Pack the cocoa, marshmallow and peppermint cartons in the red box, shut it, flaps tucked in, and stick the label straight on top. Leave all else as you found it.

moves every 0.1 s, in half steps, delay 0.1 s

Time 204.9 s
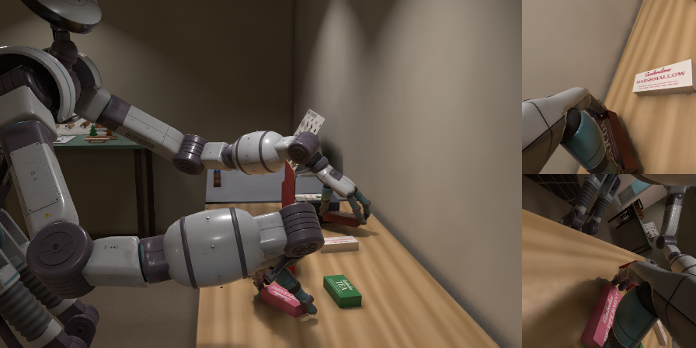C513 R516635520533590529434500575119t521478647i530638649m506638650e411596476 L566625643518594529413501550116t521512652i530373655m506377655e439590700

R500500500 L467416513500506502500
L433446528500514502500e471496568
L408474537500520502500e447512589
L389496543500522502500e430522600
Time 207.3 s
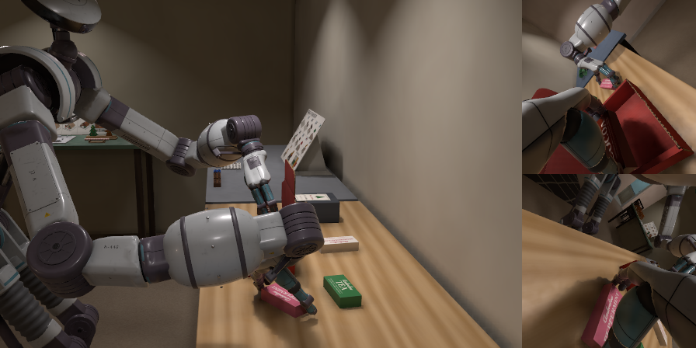C513 R516635520533590528434500575119t521478647i530638649m506638650e411596476 L506611594533594505487499599115t521510653i530373655m506376655e431595710

L515518447
L509514475
hold
hold
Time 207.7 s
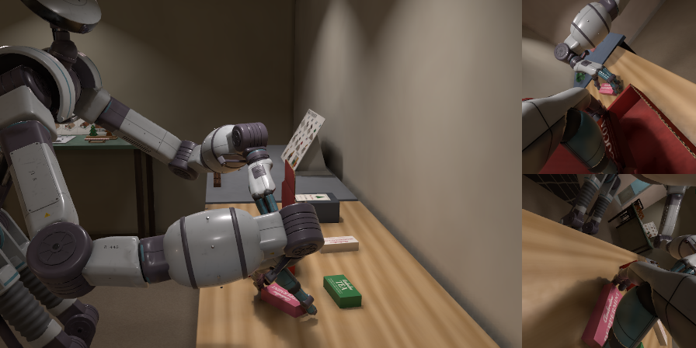C513 R516635520533590528434500575119t521478647i530638649m506638650e411596476 L509614585533594504490499599115t521510653i529373655m505376655e435595699

hold
L500500500
Rt500503502i500497502m500497502 L502510500500502498500
Rt500506504i500493504m500493504 L504526500
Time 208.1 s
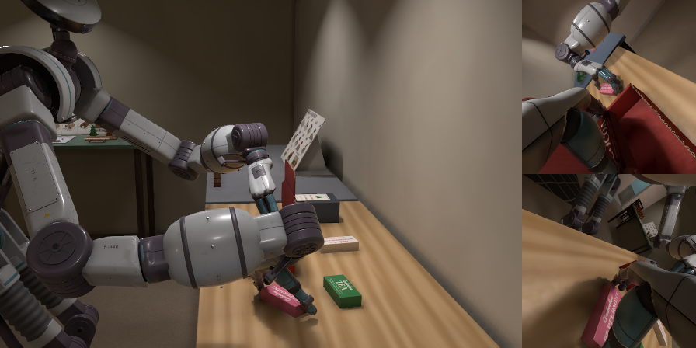C513 R516635520533590529434500575119t521478647i530638649m506638650e411596476 L509614585533594504490500599115t521511653i529373655m505377655e435596700

Rt500509505i500490505m500490504 L506548501
Rt500511504i500489504m500489502 L506562501
Rt500512503i500489502m500489501 L506566499
Rt500503500i500503499m500494500 L506562499
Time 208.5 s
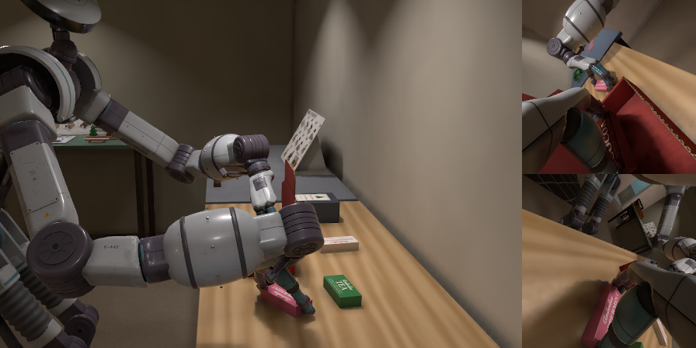C513 R516635520533590529434500575119t521488652i530628654m506626654e411596476 L510624585534594504490500600115t521511653i529374655m505377655e433599699

Rt500496499m500494501 L506552499498500498500
Rt500499500i500494502m500498501 L502542500
R500488500t500507502i500485503m500496500 L500526502
R500468500t500518504i500482504m500496500 L500510500
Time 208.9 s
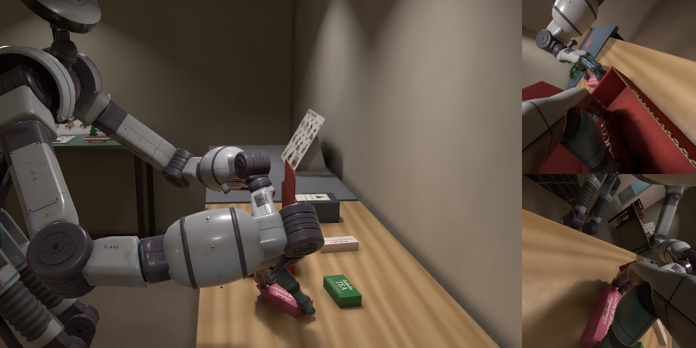C513 R516635520533590529434500575118t521486652i530626654m506622655e411596476 L512633585534594503490501600115t521511653i529374655m505377655e429603699

R498446500500504500500t500519504 Lt499482504
R494434499500512500500t500523505i500486501m500492500
R488438503500522500500
R483450506500530500500t501520504m500491500
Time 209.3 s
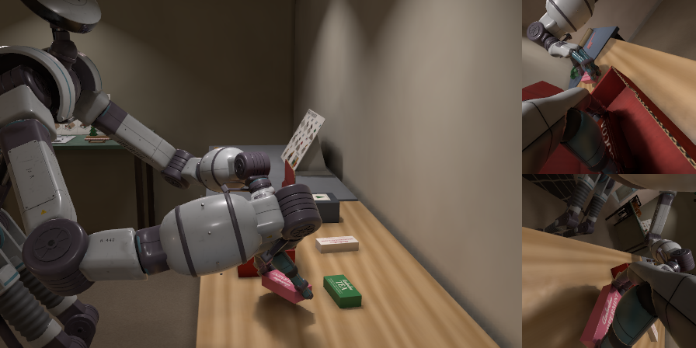C513 R515625520534590526438501579112t521488652i530621655m506621654e410594474 L512634585535594502490502600116t521511652i528374655m505377655e429603699

R479466508502534500500t500520504i499488501
R479472508502534500500
R481472508502534498500
R483472510502536498500 Li501510502m501507500
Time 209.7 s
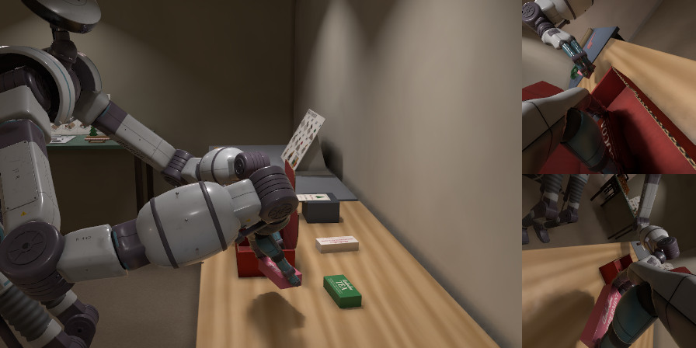C513 R512618521539590518456501590112t522489653i530621654m506621654e402594469 L512634585535594502490502600116t520511652i528374655m505377655e429603699

R483474510502536500500
R483474510502534500500
R485478509500528498500
R489482507500520498500
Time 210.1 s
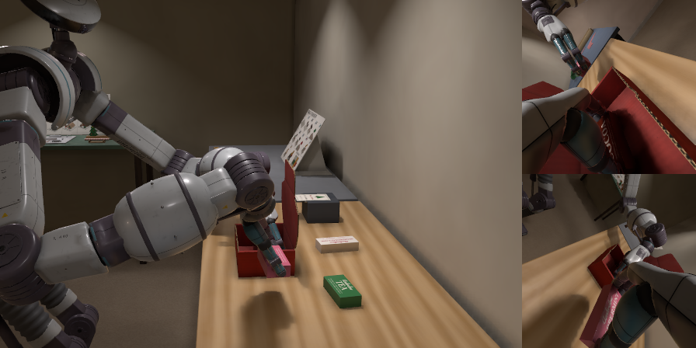C513 R509613522543590509479500598112t522489653i529621654m506621654e393594465 L512634584535594501490502600116t520512652i528374654m506378655e429603699

R494488503502512500500
R498494502502506500500
hold
R502500500
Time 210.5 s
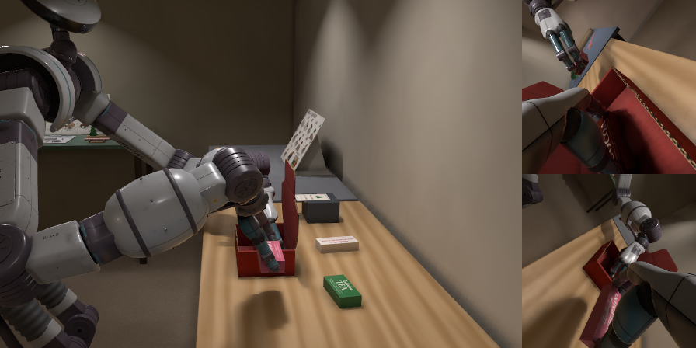C513 R507610523544590504490500599112t522489653i529621654m506621654e390594464 L512634584535594501490502600116t520512652i528374655m506378655e429604699

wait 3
L500500500500500500500
hold
Lt500482504i501508502m500505500
Lt500484504i501506502m500504501
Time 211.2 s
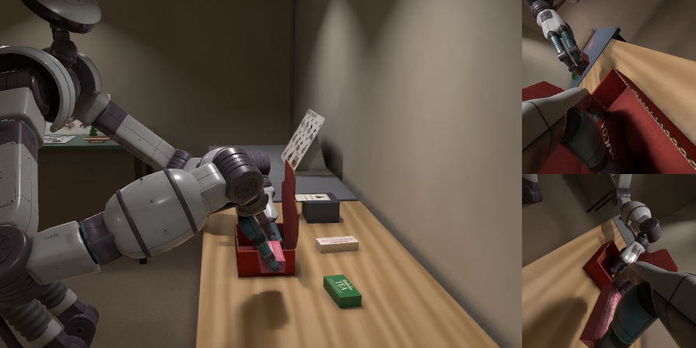C513 R507610523544590504490500599112t522489653i529621654m506621654e389594464 L512633584534594500490503599116t520512652i529374655m506378655e428604699

L500500500500500500500t500489503i501503501m500502500
Lt500492502i501502500m500501499
hold
Rt498520504i500488502 Lt501490503i500504501m499503500
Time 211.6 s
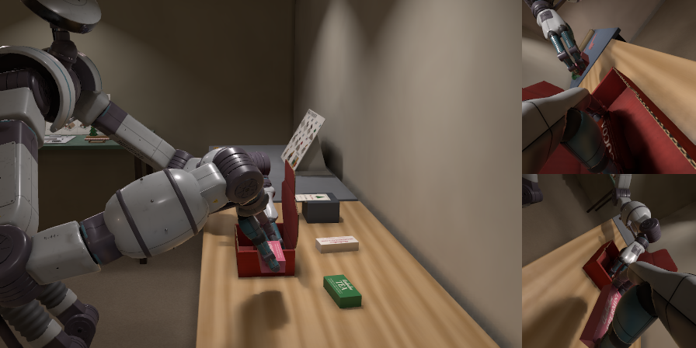C513 R507610523544590504490500599112t522489653i529621654m506621654e390594464 L512633584534594500490503599116t520512652i530374655m506377655e428604699

Lt501493502i500502501m500502501
Lt500498500i500499500m500500501
Lt499500500m500499500
Lt499501500i500499500m500499500
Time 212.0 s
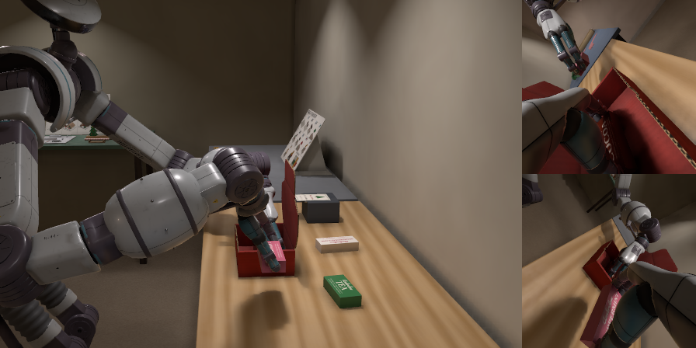C513 R507610523544590504490500599112t521488652i530621654m506621654e390594464 L512633584534594500490503599116t521512652i530374655m506377655e428604699

Lt499502500i500499500m500499500
Lt500501500i500498500m500498500
Lt500503499i500497499m500497500
Lt500503499
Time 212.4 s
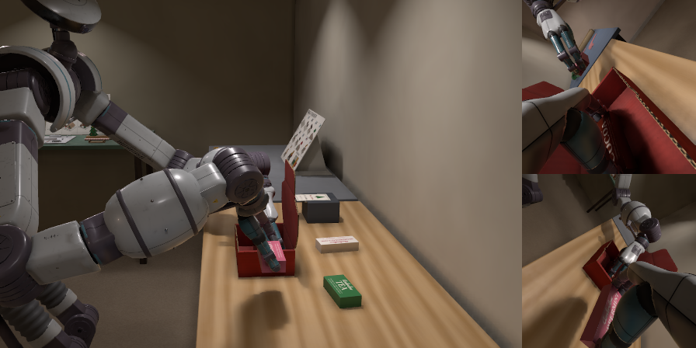C513 R507610523544590504490500599112t520488652i530621654m506621654e390594464 L512633584535594500490503599119t520514652i530372654m506376655e428604699

Lt500502499i500499500
Rt501520504 Lt501500500i499500500m500496499
Lt501498501i500499500m500496499
hold
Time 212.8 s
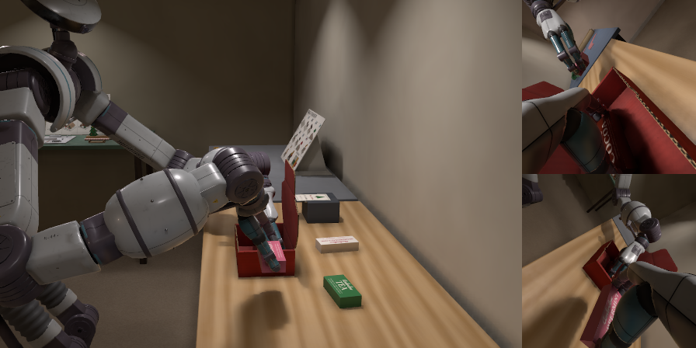C513 R507610523544590504490500599112t521488652i530621654m506621654e390594464 L512633584534594500490503599119t520516651i530370654m506372655e428604699

hold
hold
L498496500502500500500
L496478502506500501500
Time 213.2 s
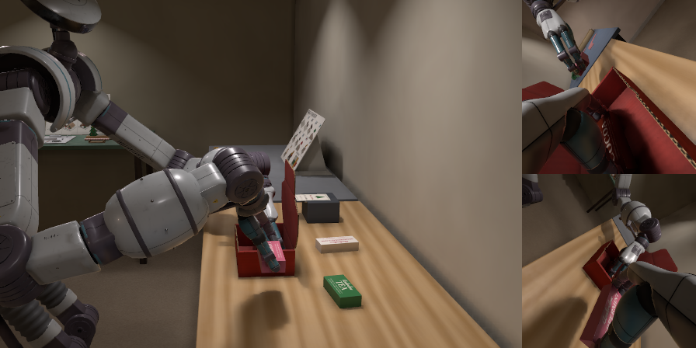C513 R507610523544590504490500599112t521489653i530621654m506621654e390594464 L512633584534594500490503599119t521515651i530371654m506369654e428604699

R499500506 L490456503
R495500526 L486430501
R491500553 L481418506
R486498583 L480414522500500502500
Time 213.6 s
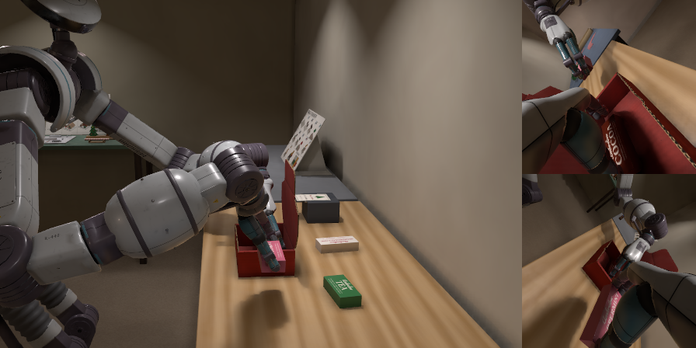C513 R507610525544590504490500599112t521489653i530621654m506621654e390594464 L510626585534594503490500600119t521515652i530371654m506369654e431601700

R484500601 L479430548500500504500
R481498611 L482458581499498506500
R479498612500500500500 L481486607499498508500
R477498614e532534541 L482500619499498510500
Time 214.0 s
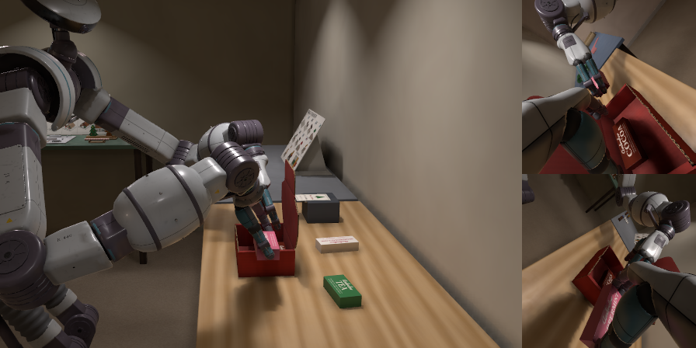C513 R504610543544590504490500600112t521489653i530621654m506621654e394598469 L506611593533594503490501599119t521515652i530371654m506369654e431596707

R479498614e537536550 L482500619499498510500
R481500615e539536554 L482500617499496510500
R483504609e539532554 L482502617499496510500
R484522599e527536553 L482504619499498510500
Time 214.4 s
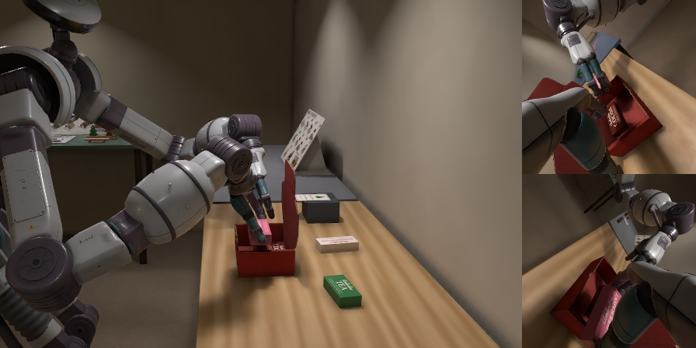C513 R500610566544590503490501600112t521489653i530621654m506621654e401604478 L502611616528596502488501599119t521515652i530371654m506369654e422594724

R486544579e508538545 L484502619499498510500
R489564547e485534529 L494502620499496510500
R494576518e470528515 L511504614499496510500
R498580504 L547504595499496510500
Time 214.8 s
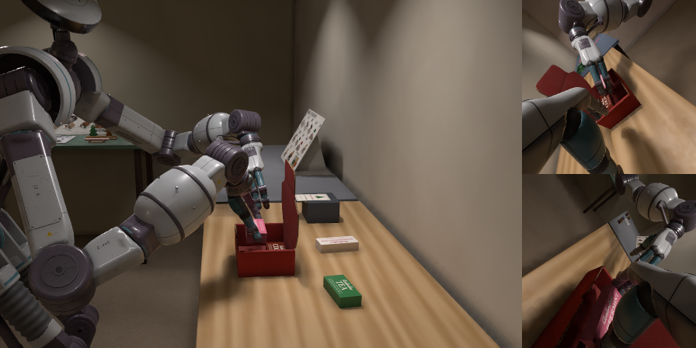C513 R497618582543590504490501600112t521489653i530621654m506621654e404611487 L499611640522598502486502599119t521515652i530371654m506369654e410591740

R500574500 L580502570501496512500
R500558500 L607502539501498512500
R502540498 L615502511499498510500
R500520500 L614502481499496508500
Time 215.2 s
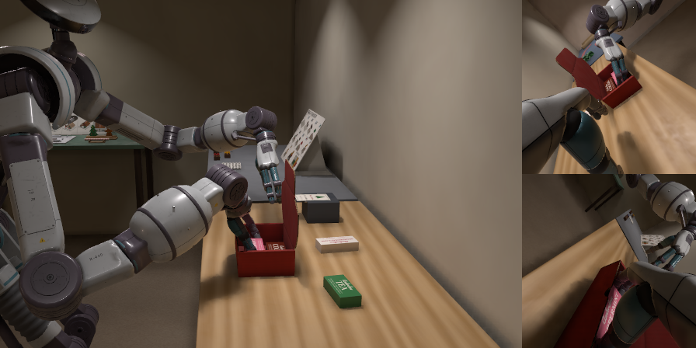C513 R497631583543590504490500600112t521489653i530621654m506621654e398615488 L509612654515599501484501599119t521515652i530371654m506369654e414587740

L605504456501496508500
L591504431501496506500
L579506411501496506500e577476407
R498502500 L566508398499496506500e570476406
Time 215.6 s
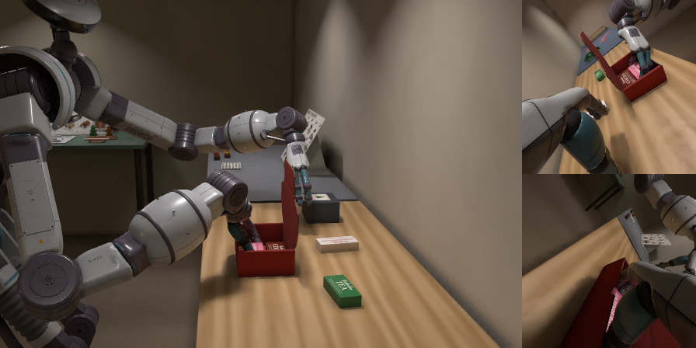C513 R497634583544590504490501600112t521489653i530621654m506621654e397616488 L532613648508600500482501598119t521515652i530371654m506369654e431583724

L559508393499498506500
L555512393499498506500
L555510395502496504500
L556508397500496504500
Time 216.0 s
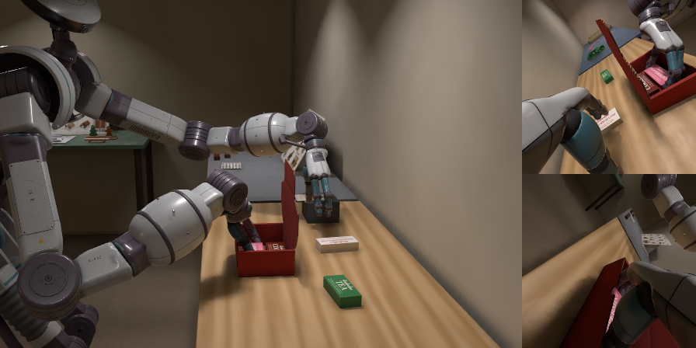C513 R497634583543590504490501600112t521489653i530621654m506621654e397616488 L544615628501600499481501598119t521515652i530371654m506369654e444578704

L554508403500498504500
L544506420500498504500
L532504443
L517500472
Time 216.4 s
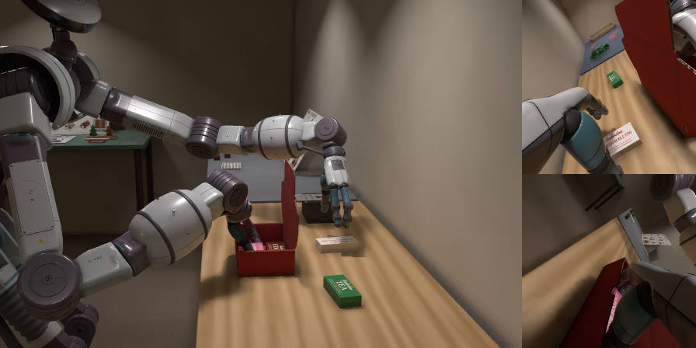C513 R497634583543590504490501600112t521489653i530621654m506621654e397616488 L554616610497600499479501598119t521515652i530371654m506369654e453572682

hold
hold
hold
L500502498500500500500
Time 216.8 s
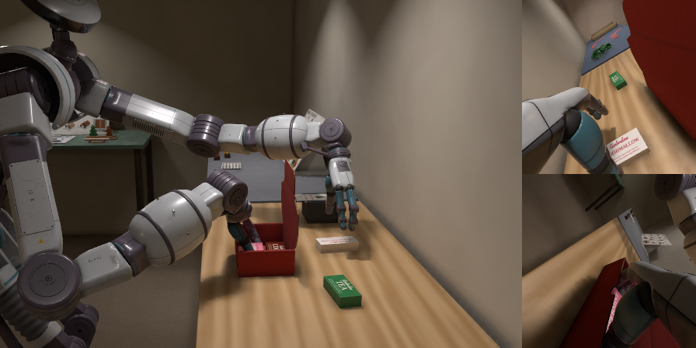C513 R497634583543590504490501600112t521489653i530621654m506621654e397616488 L556616606497600499479500598119t521515652i530371654m506369654e455570678

hold
R500500500
hold
hold
hold
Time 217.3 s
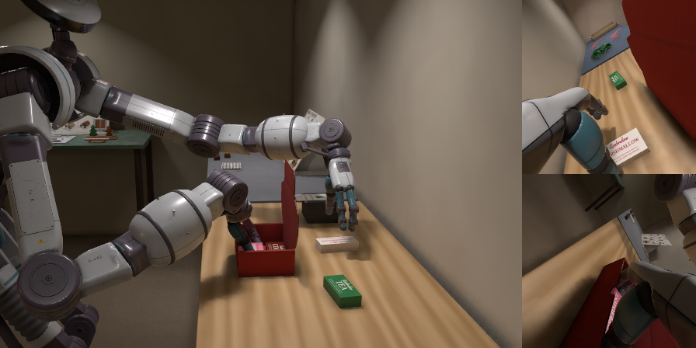C513 R497634583543590504490500600112t521489653i530621654m506621654e397616488 L556616606497600499479500598119t521515652i530371654m506369654e455570677

R500500500
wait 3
Rt501518504i500489501m500492500 Lt500497501i500502501
Rt500508502i500495501m500496500 Lt500494502i500505501m500504501
Rt499500500i500501500m500501500 Lt500491502i500508501m500507501
Rt500500499 Lt500489501i500510500m500510500
Rt500500499m500501500 Lt500489500i500510500m500511500
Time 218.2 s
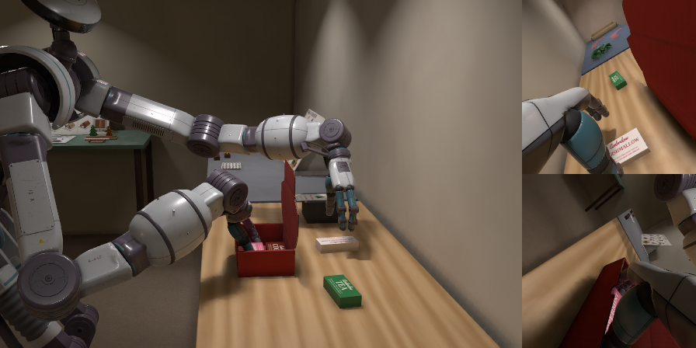C513 R497634583544590504490500600115t521487652i530622654m506622654e397616488 L557616606497600499479500598111t521507654i530378655m506374655e455570677

Rt500500499i500501500m500501500 Lt500490500i500510500m500511500
Rt500498499i500502500m500502500 Lt500491500i500509500m500511500
Rt500495497i500504500m500504500 Lt500496500i500504500m500510500
Rt500496498i500504500 Lt500497500i500503500m500505500
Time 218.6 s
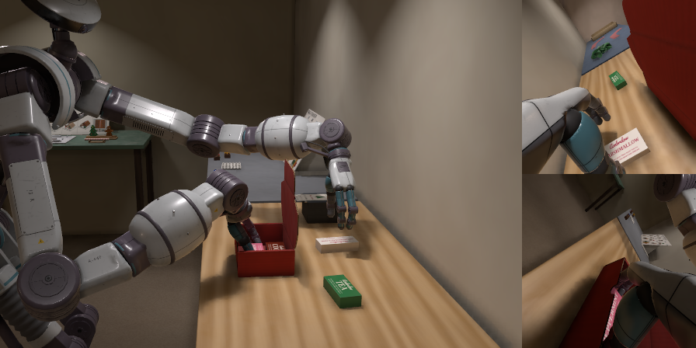C513 R497634583543590504490500600118t521486651i530624654m506623654e397616488 L557616606497600499479500598085t521495654i530390655m506388655e455570677

Rt500499499i500503500 Lt500497500i500502500m500503500
Rt500502501
Lt500498500i500501500m500502500
Rt500503502 Lt500502500i500499500m500501500
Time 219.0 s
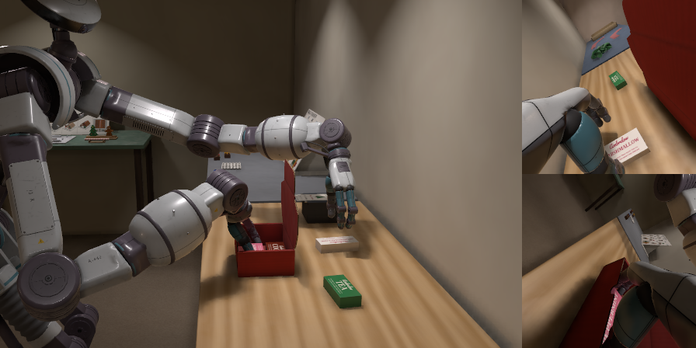C513 R497634583544590504490500600119t521483649i529628654m506626654e397616488 L557616606497600499479500598080t521492654i530392655m506392655e455570677

Rt500503502 Lt500501500
Rt500503502i500499500 Lt500495500i500503500m500502500
Rt500503501 Lt501488500i500508500m500504500
Rt500503501i500498501 Lt500501500i500499500m499500500
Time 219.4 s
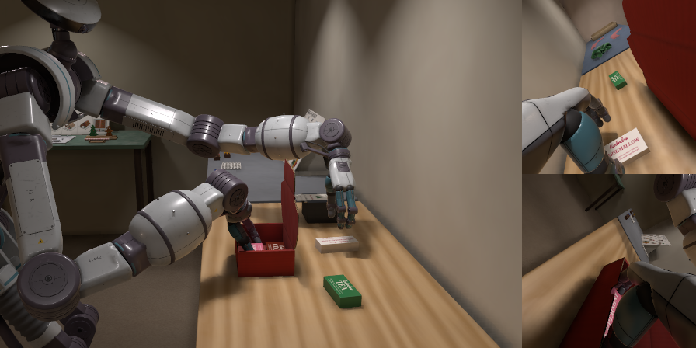C513 R497634583544590504490500600119t521486652i529628654m506626654e397616488 L557616606497600499479500598077t521491654i530393655m506394655e455570677

Rt500503501 L502518498t500502500i500498500m500499500
L504542496t499506500m500497500
Rt500503501 L504564496
L502570498500498502500m500499500
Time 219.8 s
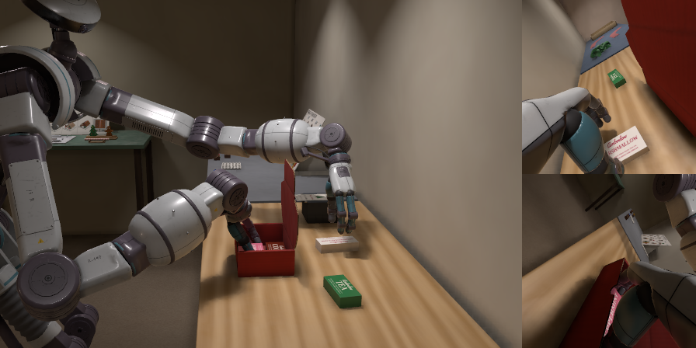C513 R497634583544590504490500600119t521486652i529628654m506626654e397616488 L557622606497600499479500598077t521491654i530393655m506393655e455571676

Rt500504501 L502564500
Ri501497500 L500552500500500500500
Rt500505501 L500530500
Ri501496500 L500514502
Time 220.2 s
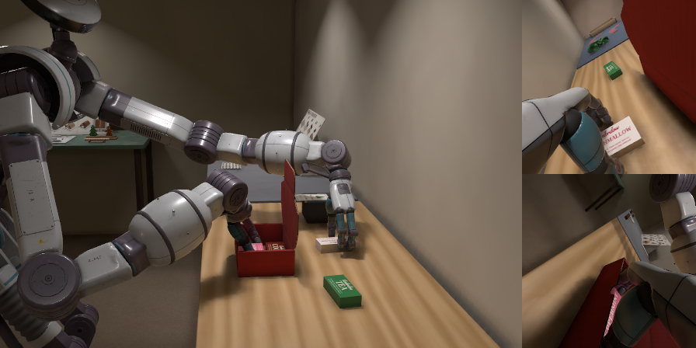C513 R497634583544590504490500600119t521488652i530627654m506626654e397616488 L557633606496600499478500598078t521491654i530393655m506393655e454574672

Ri500498500
Rt501503501
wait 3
Ri499500501
hold
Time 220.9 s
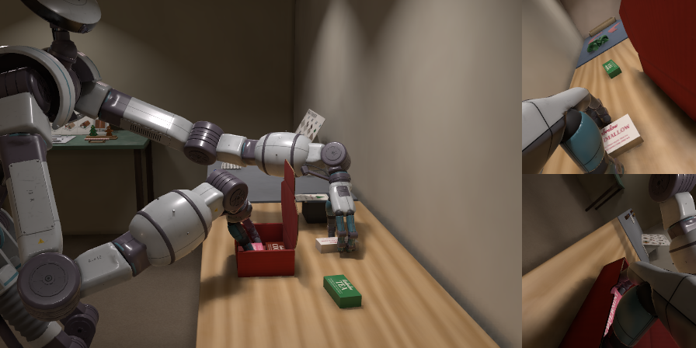C513 R497634583544590504490500600117t521489652i530626654m506626654e397616488 L557634606496600499478500598078t521491654i530393655m506393655e453575671

hold
Rt501504501
Rt501505501
Rt501506502i500497501
Rt501507502i500496501
Rt501508502
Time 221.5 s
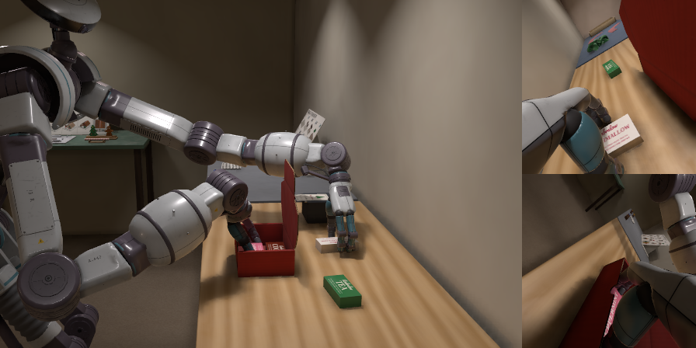C513 R497634583544590504490500599118t521489652i529629654m506626654e397616488 L557634606496600499478500598078t521491654i530393655m506393655e453575672

Ri500495501
hold
hold
hold
Ri501496501
hold
Ri500495501
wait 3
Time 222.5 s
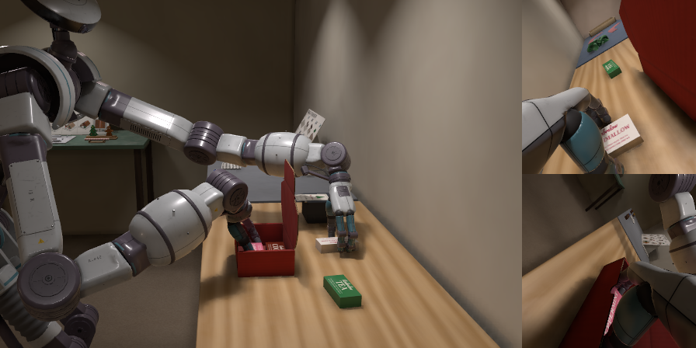C513 R497634583544590504490501600115t521491653i530626654m506626654e397616488 L557634606496600499478500598078t521491654i530393655m506393655e453575672

Rt502506501
hold
Ri500497501
hold
Rt501505501
hold
Rt501504501i500496502
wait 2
Rt500504501i499493502
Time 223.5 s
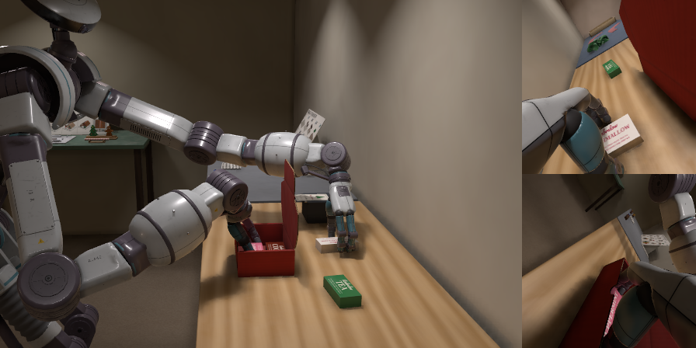C513 R497634583543590504490500599117t522491652i530629654m506626654e397616488 L557634606496600499478500598078t521491654i530393655m506393655e453575672

hold
hold
Rt500504501i500493501
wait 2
Rt500504501
hold
Ri500497501
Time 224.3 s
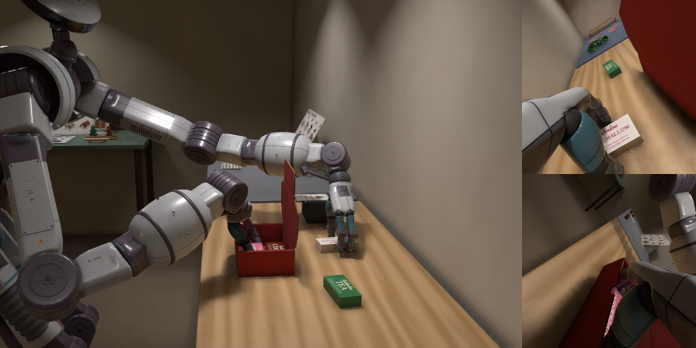C513 R497634583544590504490500600116t521490652i529625654m506626654e397616488 L557634606496600499478500598078t521491654i530393655m506393655e453575672

hold
Rt499504501
Ri500497501
hold
hold
Rt500504501i501497501
hold
hold
Ri500497501
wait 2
Rt501508501i500492501m500496500 Lt500499500i500501500m500503500
Rt501505500i500495501m500499500 Lt500496500i500505500m500506500
Rt501500500i500500501m500506500 Lt500493500i500508500m500510500
Rt501496499i500510497m500513497 Lt500491500i500511500m500511500
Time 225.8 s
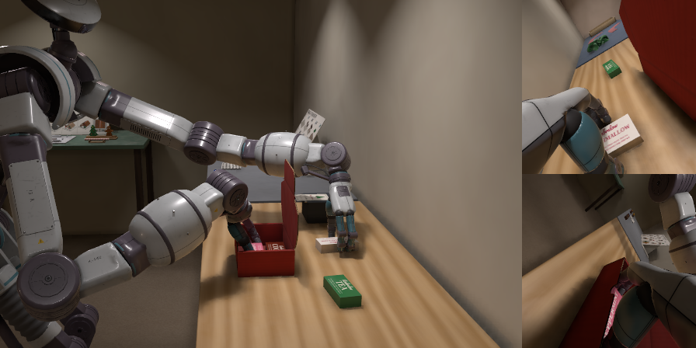C513 R497634583544590504490500600113t521491652i530624654m506624654e397616488 L557634606496600499478500598075t521491654i530394655m506395655e453575672

Rt501497500i500510496m500511497 Lt500491500i500511500m500511500
Rt501498499i500509495 Lt500491500i500511500m500511500
Rt500495498i500507497 Lt500491500i500506500m500506500
Rt499494498 Lt500496500i500502500m500501500
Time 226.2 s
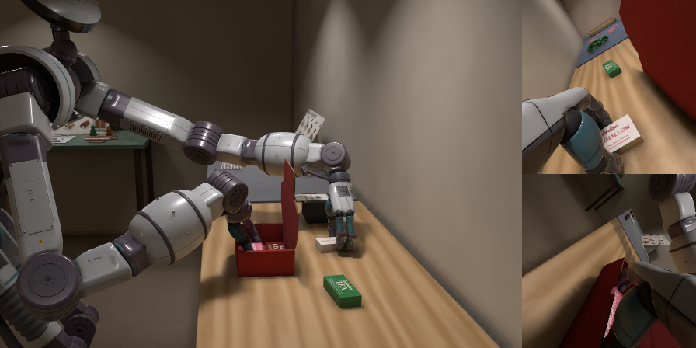C513 R497634583544590504490500600119t522487651i530636650m505637651e397616488 L557634606496600499478500598050t521480654i530409655m506409655e453575672

Rt499494498i500502499 Lt500497499i500503499m500501499
Lt501490498i500508498m500504498
Rt500498499i500499500 Lt501485497i500512497m500506498
Li500510498
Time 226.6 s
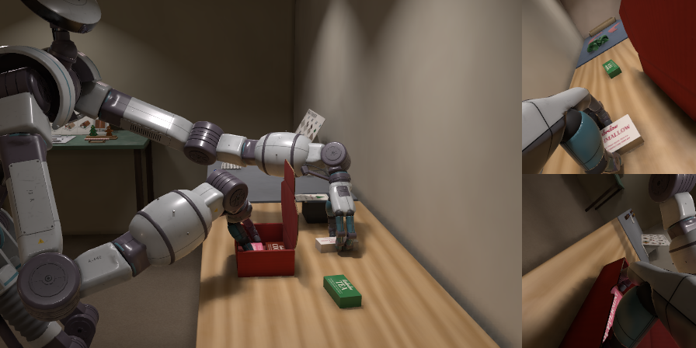C513 R497634583544590504490500600119t521481649i530638649m505637651e397616488 L557634606496600499478500598048t521479654i530410655m506410654e453575672

Ri500498501 Lt501482497i500513498m500508499
hold
hold
Ri501499501
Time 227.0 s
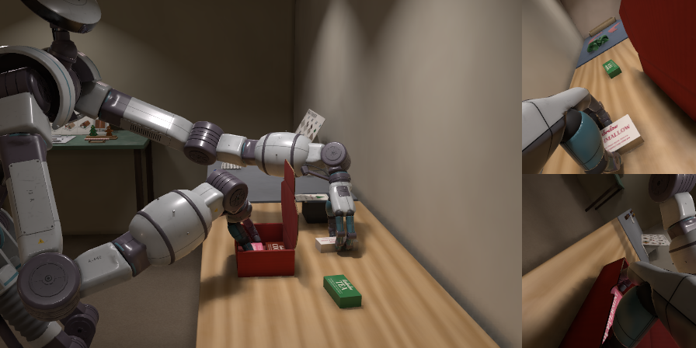C513 R497634583544590504490500600119t521480649i530637650m505637651e397616488 L557634606496600499478500598046t522478653i530412655m506411655e453575672

Ri501499501
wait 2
R500478500i500499500 L500476500
R498452502 L498450504500498500500
R498424502 L489430525500490500500
R498416500 L477434552500482500500e481514595
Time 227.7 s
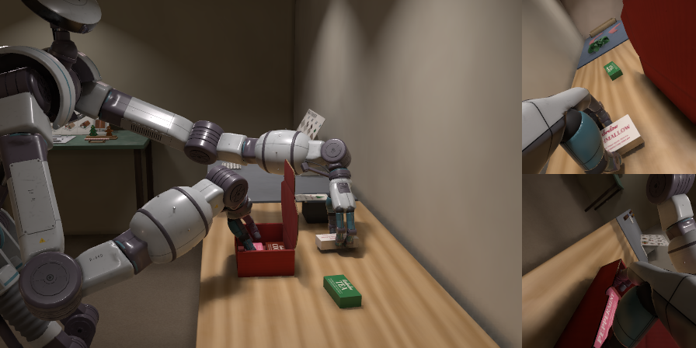C513 R497632583544590504490500600119t521480649i530635651m505637651e398615487 L557632606496600499478500598046t522478653i530412655m506411655e454574673

R501412486503504506500 L464448581500472500500e464528625
R503422468507510513500 L456460596500466500500
R504450442512516519500 L450474604500462502500
R503474424516520524500e475486471 L450472604498462502500
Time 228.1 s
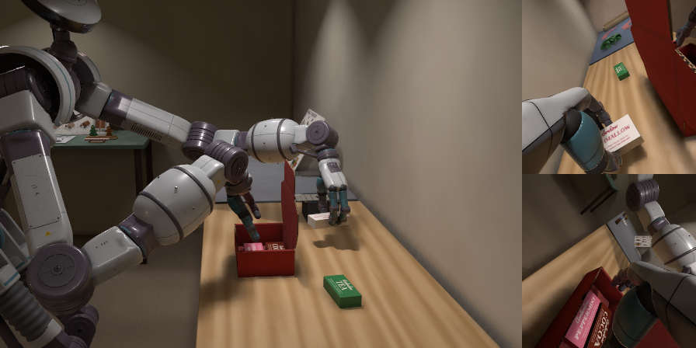C513 R497615581542591505492499600119t521480649i530635650m505637651e404609485 L552619617497600499464500593046t522478653i530412655m506411655e447579695

R503490412518524526500e463490470 L442474597498462502500
R505492412518524526500e465490470 L435472590500462502500
R502494414516524526500e467488469 L416478574500464502500
R502494416516524526500 L402478561500466502500
